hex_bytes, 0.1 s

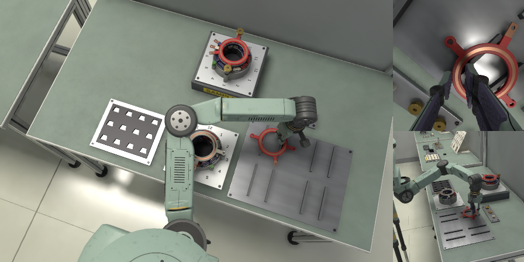R 314 1158 364, 0 100 0, -90 0 -44, 21. Base. Camera 1193, 0 95 31, 100 0 0

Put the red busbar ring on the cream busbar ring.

7FF80079E800800800EAC800800800
